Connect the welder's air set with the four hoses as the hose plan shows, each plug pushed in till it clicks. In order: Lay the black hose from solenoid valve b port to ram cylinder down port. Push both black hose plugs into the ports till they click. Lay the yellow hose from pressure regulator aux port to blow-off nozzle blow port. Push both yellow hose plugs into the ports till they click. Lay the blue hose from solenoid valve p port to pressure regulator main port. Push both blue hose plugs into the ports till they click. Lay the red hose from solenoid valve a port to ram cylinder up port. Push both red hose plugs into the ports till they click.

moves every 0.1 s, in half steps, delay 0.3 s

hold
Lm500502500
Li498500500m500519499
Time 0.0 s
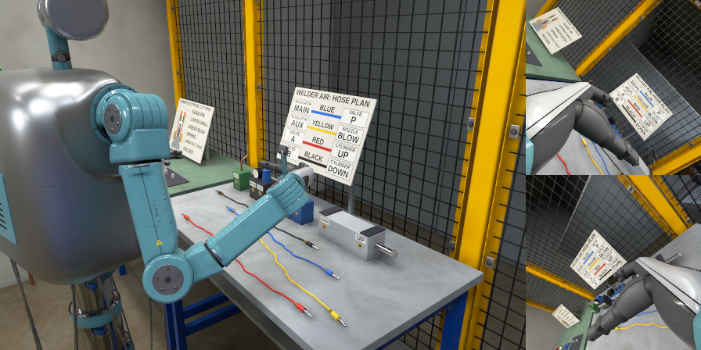C519 R511582503453500588586524546096t515488623i521606624m504606625e452610425 L426596569599498487487495401096t515512623i521394624m504394625e313606517

Li496500500m500544485
Li495500500m501555462
Lm502542456
Li498500500m502518468
hold
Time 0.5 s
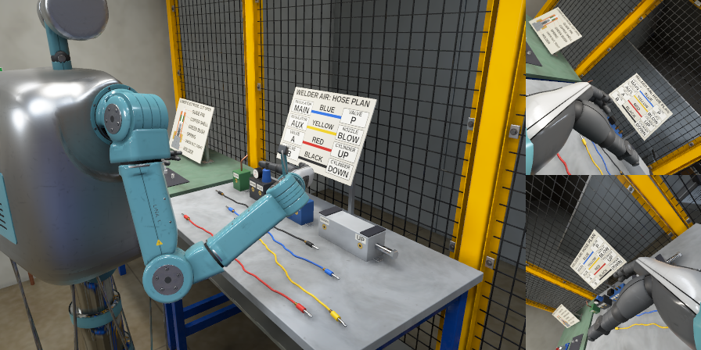C519 R511582503453500588586524546096t515488623i521606624m504606625e452610425 L426596569599498487487495401081t515512623i518394624m504438610e313606517

Lm500501493
hold
Rm500498500
Ri498500500m500481499
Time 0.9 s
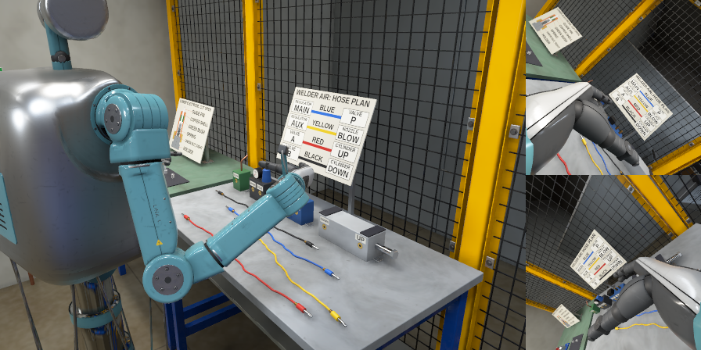C519 R511582503453500588586524546096t515488623i521606624m504606625e452610425 L426596569599498487487495401072t515512623i516395624m506456577e313606517

Ri496500500m500456485
Ri495500500m501445462
Rm502458456
Ri498500500m502481468
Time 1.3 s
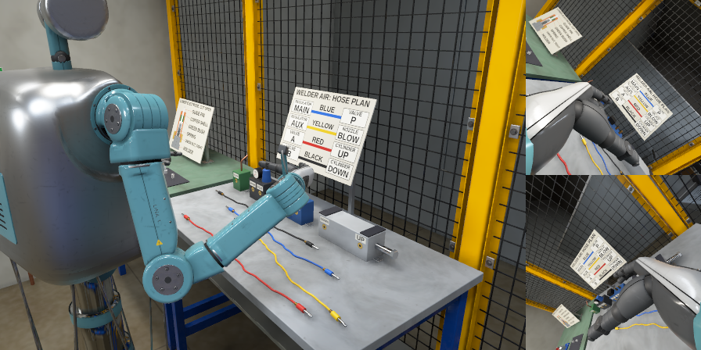C519 R511582503453500588586524546092t515488623i519605624m504585623e452610425 L426596569599498487487495401072t515512623i516395624m506457575e313606517

Rm501495486
Rm501499494
Rm500500496
Rm500500497 B502502495
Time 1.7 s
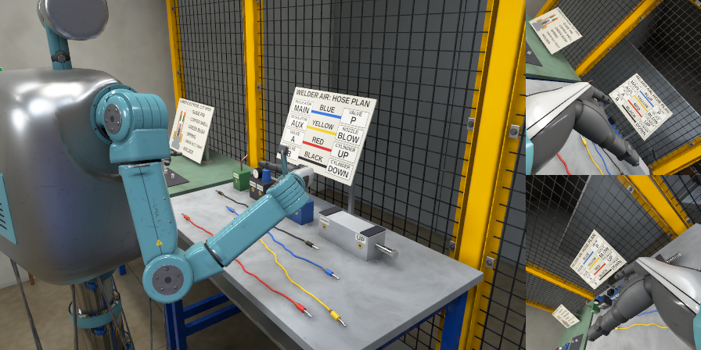C519 R511582503453500588586524546072t515488623i516605624m506543578e452610425 L426596569599498487487495401072t515512623i516395624m506457575e313606517

B506508481
Rm500500499 B512515463
B517521449
B520524441
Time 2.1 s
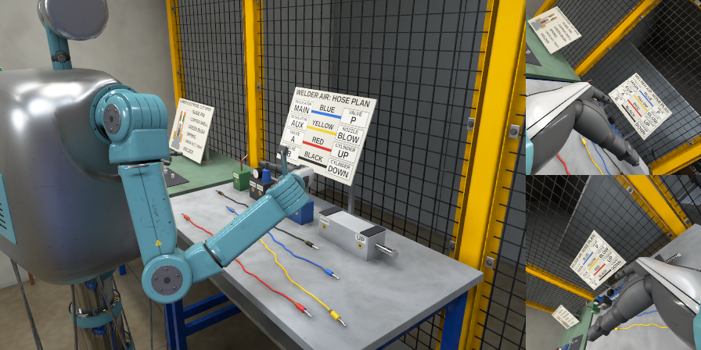C519 R511582501455499589587524544072t515488623i516605624m506543575e450610426 L428596570599498485484495401072t515512623i516395624m506457575e313606521

B520524440
B518522445
B513517457
B508510474
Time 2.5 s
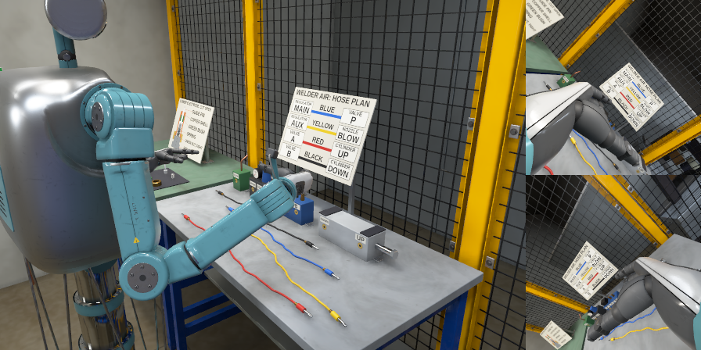C519 R511582493471500596593524528072t515488623i516605624m506543574e438610428 L441596575595497468468495405072t515512623i516395624m506457575e320606546

hold
hold
hold
hold
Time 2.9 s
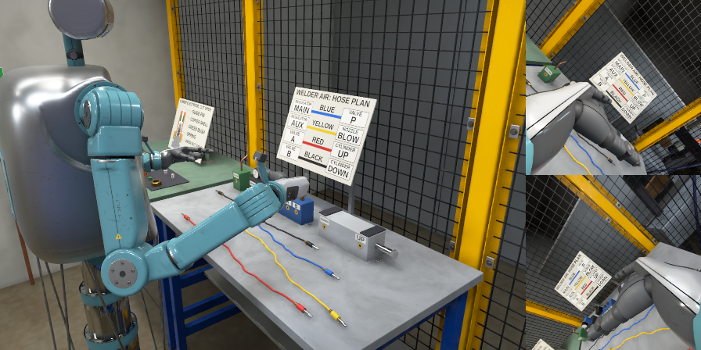C519 R511582488480500598595524519072t515488623i516605624m506543574e432610431 L448596576591497459459495409072t515512623i516395624m506457575e325606558

hold
hold
hold
R501500506495498497500 L500500508505500503500
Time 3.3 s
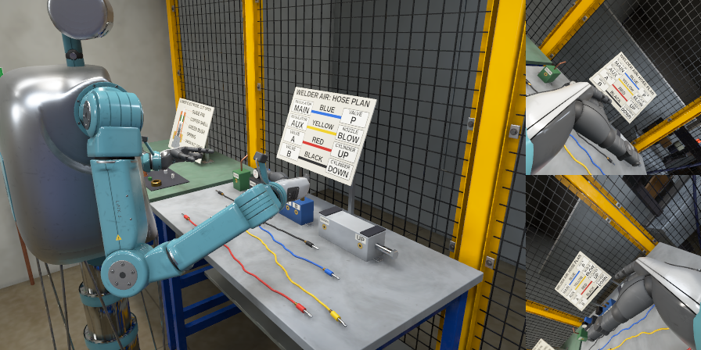C519 R511582488480500598595524520072t515488623i516605624m506543574e433610430 L448596576591498460460495409072t515512623i516395624m506457575e325606558

R503502514488496493500t500503501i500498501 L501498518511502510500t500497501i500502501
R508504525480494486500t500508501i499492501 L501498535517504518500t500492501i499508501
R511504534470492481500t500511501i499489501 L502498547525506525500t500489501i499511501
R513504544461490477500t500512501i500488501 L503498559533508531500t500489501i500512501
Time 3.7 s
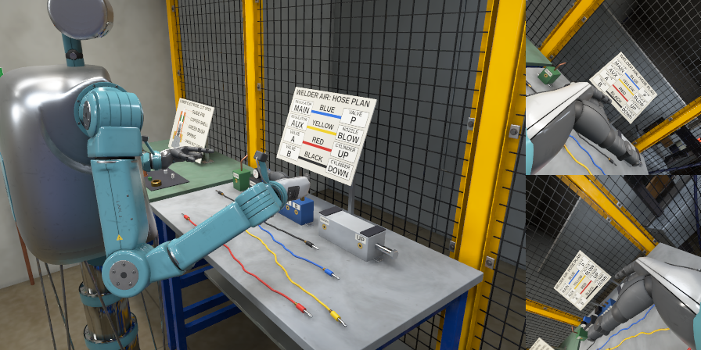C519 R511583489478504598595523520071t515488623i516605624m506543574e434610430 L448596578591502459459497409071t515512623i516395624m506457575e325606561

R513506552456488474500t500512500i500487500 L503496567537510534500t500488500i500513500
R514508554456488472500t500511500i500488500 L504496571538510536500t500488500i500512500
R514508554455488470500t500511500i500489500 L504498571538510538500t500489500i500511500
R514508554453488471500t500512500i500488500 L504498571540508537500t500489500i500512500
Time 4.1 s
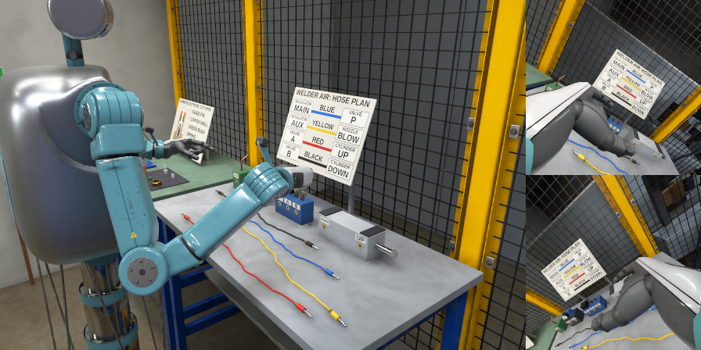C519 R514585498474533591597512523050t515502625i515590626m506543574e445607427 L448597590585530458453508412050t515498625i515410626m506457575e324597586

R514508556454488472500t500511500i500488500e575472520 L503496569540508537500t500490500i500512500
R512508557456486472500t500509500i500493500 L503498569541508539500t500491500i500507500
R510508557456486472500t500508500i500495500 L504498571538510538500t500491500i500505500
R512510555455488470500t500502499i500494499 L505498569538510538500t500498499i500506499m500500499
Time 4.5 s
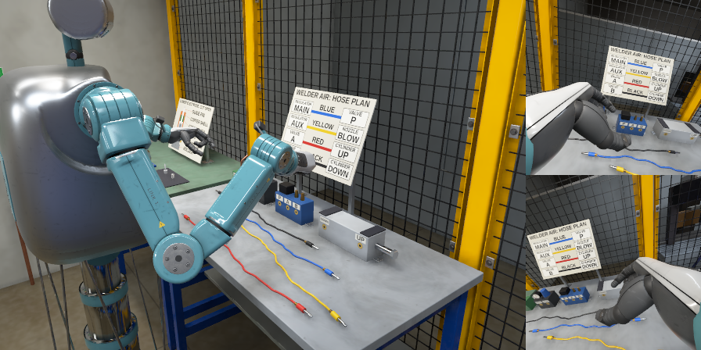C519 R517588509477566571595501530028t515516625i515575625m506543574e461601428 L449598605570564466444518419029t515485625i515425626m506457575e329579609

R510510557455488470500t501515496i502481495m500500498 L505498567540510537500t501485496i502520495m501500497
R510512557456488472500t500502500i500499500m500501500 L506500566540510537500t500498500i500501500m500499500
R509512560456488472500t501512498i501491498m500500499 L506502566538508538500t501488498i501509498m500500499
R509512560453486471500t499495502i499509503m500500501 L506502565538508538500t500504501i499491502m500500502
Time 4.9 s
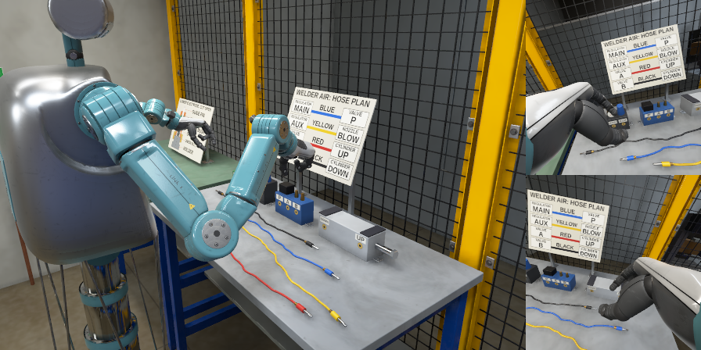C519 R520592522491592539590491542009t516528623i516561623m506543573e475594437 L448599623543590488431523431009t516473623i516439623m506457573e337568618

R509512560453486471500i499506501 L506502565540510537500t499504501m500500501
R508514558456486472500 L506504566540510537500
R508516558456486472500 L506504566540510537500
R509516560456488472500t500499500 L506504565540508537500t500501500
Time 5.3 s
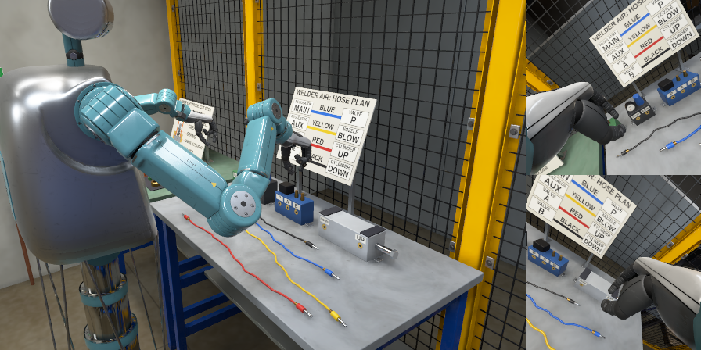C519 R523595532507599509584489553013t515527624i516566625m506544574e485587453 L449599636519598510422521441012t516473624i516434625m506457574e347567621

R509516560456488472500 L504506565540508537500
R506518558455486470500 L504508565540510535500
R508518556458486471500 L504508565538510536500e540490502
R506516550461488475500 L505506559535508532500
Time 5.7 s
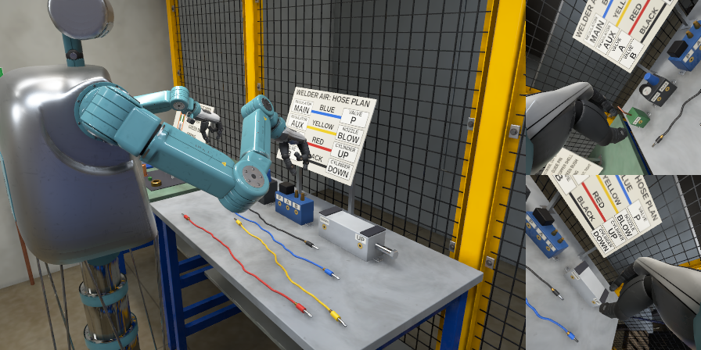C519 R525598543528594478577492564017t515524625i515569625m506544574e487580470 L449600651494593537413513452016t515475624i515431625m506456574e358566622

R506514542467490477500 L504506548532506527500
R503512530477492483500 L503506534521506519500
R502508518485494491500 L502502522514504513500
R500504508493496496500
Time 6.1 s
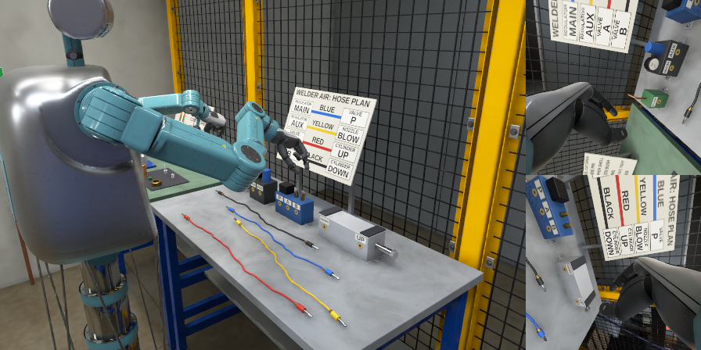C519 R528601553547576456570498572017t515524625i515569625m506544574e484574485 L449601665476576560408503460017t515476624i515431625m506456574e366565622

hold
R500500500
L500500500
hold
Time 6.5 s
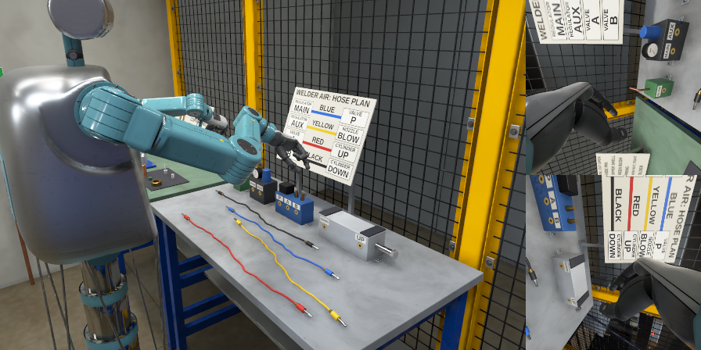C519 R528602555552570452568500574017t515524625i515569625m506544574e483573488 L449601668473571565408500462017t515476624i515431625m506456574e367565622

R500508500e496510501 L500508500e502514500
R500518500e493530504 L500518500e501532496
R500532500e491546504 L502532500e501548496
R500540502e491556504 L502540501e503556495
R500550500e491560504 L500550500e501562496
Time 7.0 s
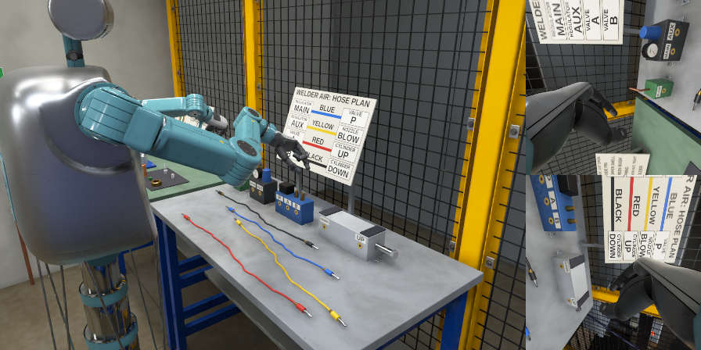C519 R528603555552571452568500574017t515524625i515569625m506544574e482576488 L449603668473571565408500461017t515476624i515431625m506456574e367568622

R500552500e493560504 L500552500e501562496
R500548500500500500500e493558504 L500550500e501558498
R500542500e497552505 L500542500e502552500
R500540500e499550504 L500538500e502550500
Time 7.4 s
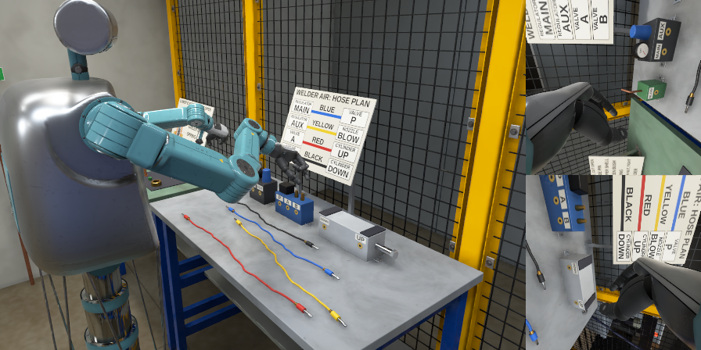C519 R528614555552571452568500574017t515524625i515569625m506544574e481589489 L449614668473571565408500462017t515476624i515431625m506456574e368581620

R500542500e499552504 L500540500e502550500
R500544500e497554505 L500544500e502552500
R500540500e499552504 L500540500e502550501
R500538500e501550504 L500540500e502550501
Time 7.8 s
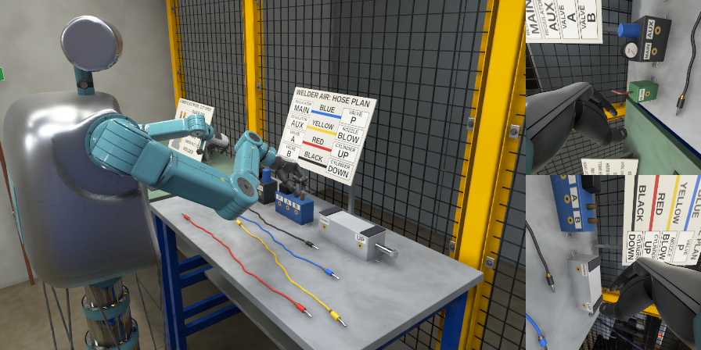C519 R528623555552571452568500574017t515524625i515569625m506544574e480600490 L449623668473571565408500462017t515476624i515431625m506456574e368592620

R500540500e499552504 L500540500e502550501
R500540500e499552504 L500542500e502550501
R500542500e499552504 L500540500e502550501
R500542500e497554505 L500540500e502552501
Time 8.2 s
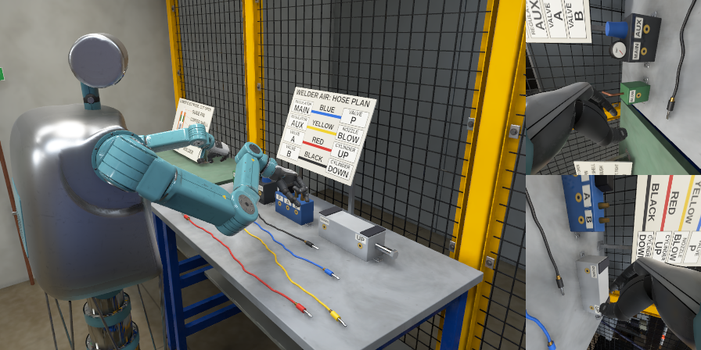C519 R528632555552571452568500574017t515524625i515569625m506544574e480612490 L449632668473571565408500462017t515476624i515431625m506456574e368603620

R500540500e498554507 L500540500e502552501
R500538500e498554507 L500540500e502554500
R500534500e496554507 L500534500e504554499
R500524500e496550509 L500524500e504548501
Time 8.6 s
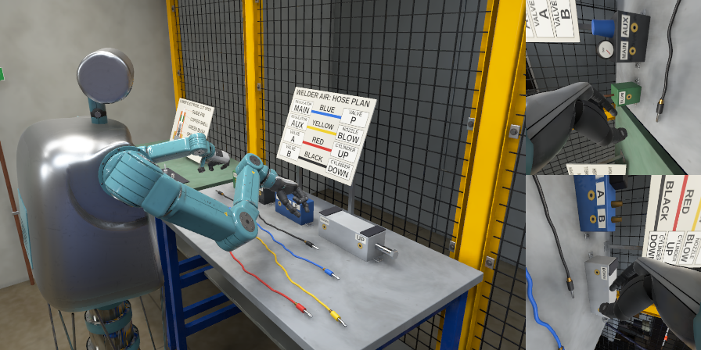C519 R528641555552571452568500574017t515524625i515569625m506544574e479623491 L449641668473571565408500462017t515476624i515431625m506456574e368614621

R500512498e494534508 L500512500e504532499
Re493514504 L498502500e501514498
hold
hold
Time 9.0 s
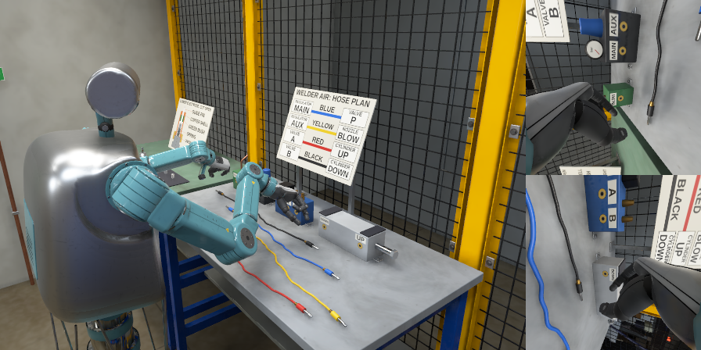C519 R528646555552571452568500574017t515524625i515569625m506544574e478633493 L449646668473571565408500462017t515476624i515431625m506456574e369624621

hold
hold
R502506500 L500506500
R502510501 L500512500
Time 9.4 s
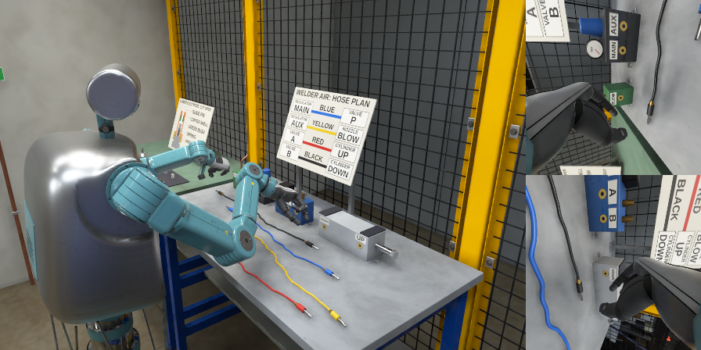C519 R528646555552571452568500574017t515524625i515569625m506544574e478633493 L449646668473571565408500461017t515476624i515431625m506456574e369624620

R503518503 L502520500
R503524505 L500526500502500500500
R505528505 L500528500
R505528503 L500528500
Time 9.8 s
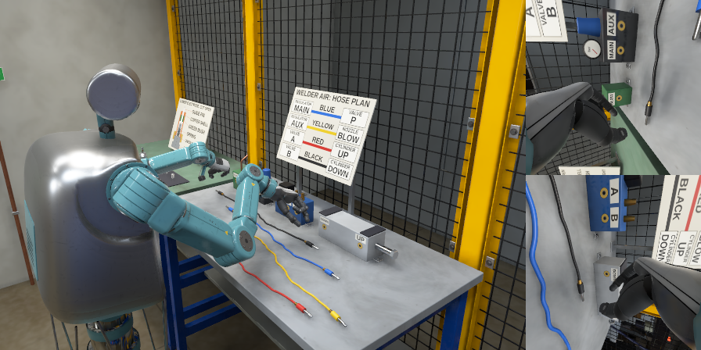C519 R529649556552571452568500574017t515524625i515569625m506544574e478634493 L449649668473571565408500462017t515476624i515431625m506456574e369625620

R505522503 L500522500
R502514501 L500514500
R500506502
hold
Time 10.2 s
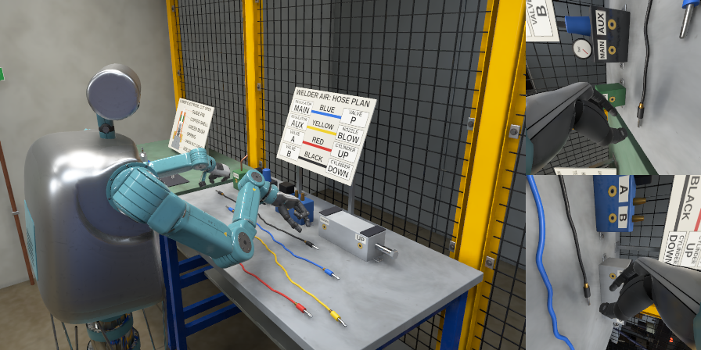C519 R530653556552571452568500574017t515524625i515569625m506544574e477635492 L449653668473570566408500461017t515476624i515431625m506456574e369627619

hold
hold
R504512499500502500500t500502500 L504512501t500499500
R508526498t501507499i501495499m500500499 L508526500500498500500t500494499i500505499m500500499
R512540499500502500500t500502500i500499500m500500501 L510540499498496500500t500498500i500501500m500500499
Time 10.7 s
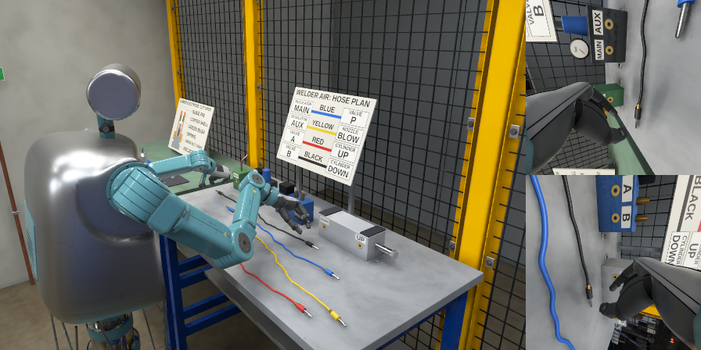C519 R530654557552571452568500574017t515524625i515569625m506544574e476635493 L449654668473570566408500462017t515476624i515431625m506456574e368627618

R515546500t500505499i500497500m499500500 L512544499t500496500i500503500
R511542501502502500500t501510497i501491498m500500498 L510542499500498500500t501490498i501509498m500500498
R504532501t500501500i500499500m500501500 L504534501500498500500t500499500i500501500m500500501
R500522500t500495501m500500501 L502522500t500503501i499498501
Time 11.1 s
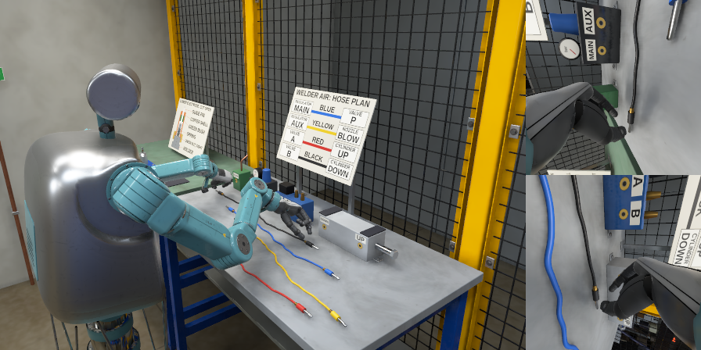C519 R532661556551571451569500572012t515528624i515567625m506543574e475636492 L451662668471571564408500460012t515472624i516433625m506457574e371630616

R500516500i499505502 L500514500
Lt500504501
Li500499500
Li500499500
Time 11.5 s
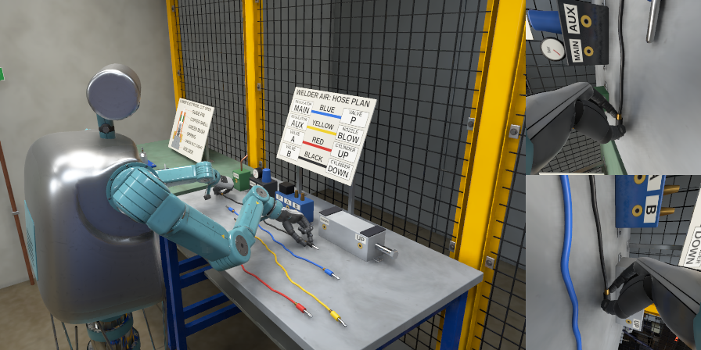C519 R533667556551571451569499572012t515528624i516566625m506544574e474637492 L452667668471571564409500459011t515471624i515434625m506457574e372631615

Rt500505500i500493499 Lt501495500i501505500
Li500505500
hold
Rt501504500i501496500 Lt501495500i501506500
Rt501504500i501496500 Li501506500
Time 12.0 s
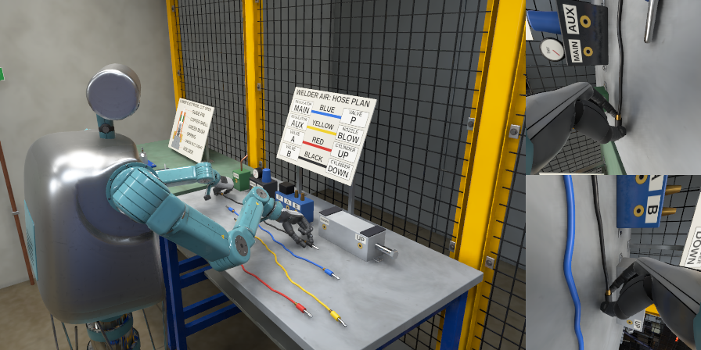C519 R533667556551571451569499572008t514530624i515562625m506543574e474637492 L452667668471571564409500459008t515469624i515436626m506457574e372631615

Rt501504500 Lt500495500i501507500
Ri500497499 Lt500499500i500504499
Rt501509497i501490496m500500498 Lt501492497i502510496m500500499
Rt502516494i503483493m500500497 Lt502485494i503517493m500500497
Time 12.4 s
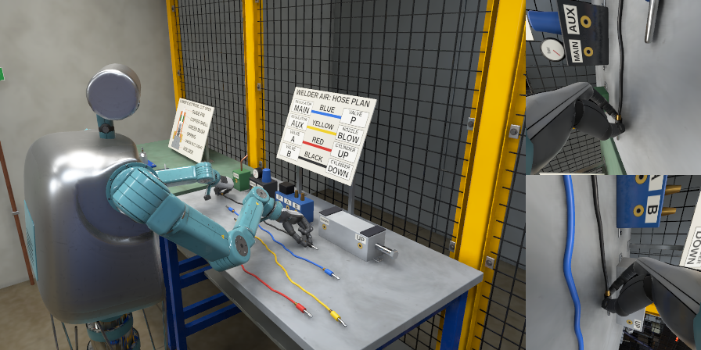C519 R533667557551571452569499572004t515533625i516560626m506543574e474637492 L452667668471571565409500459003t515466625i515439627m506457574e372631615

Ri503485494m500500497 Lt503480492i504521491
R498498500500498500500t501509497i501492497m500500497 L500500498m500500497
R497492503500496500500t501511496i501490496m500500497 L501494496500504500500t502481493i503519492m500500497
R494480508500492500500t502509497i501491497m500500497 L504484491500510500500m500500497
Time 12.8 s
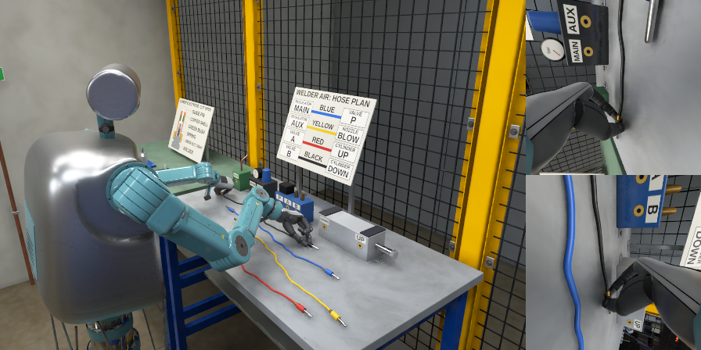C519 R533667556551571451569499572001t515535624i516558625m506544572e474637492 L452667668471571565409500459001t515465624i516441625m506456572e372632615

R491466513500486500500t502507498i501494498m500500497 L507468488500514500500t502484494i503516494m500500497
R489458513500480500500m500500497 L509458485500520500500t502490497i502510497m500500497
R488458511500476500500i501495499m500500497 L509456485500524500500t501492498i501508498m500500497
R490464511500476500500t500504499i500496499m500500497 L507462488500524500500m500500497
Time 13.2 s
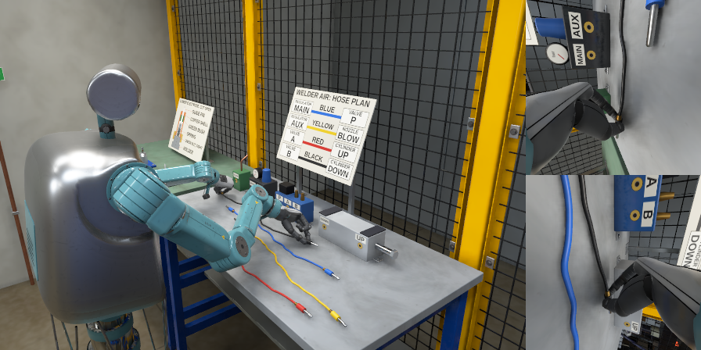C519 R532663558554571455565499576000t515536623i516556624m506544568e475637491 L453663666475571566406500465001t515465624i516442625m506456569e371630616

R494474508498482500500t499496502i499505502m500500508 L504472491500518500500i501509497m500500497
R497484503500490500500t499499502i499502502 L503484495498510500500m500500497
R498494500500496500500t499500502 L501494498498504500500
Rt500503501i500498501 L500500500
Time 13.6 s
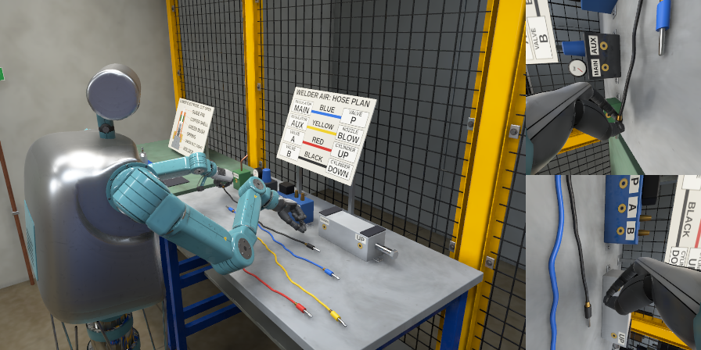C519 R530655561561571464551500586000t516539623i517553624m506544567e477637488 L455655664486570570402500480002t515465624i516441626m506456565e366627619

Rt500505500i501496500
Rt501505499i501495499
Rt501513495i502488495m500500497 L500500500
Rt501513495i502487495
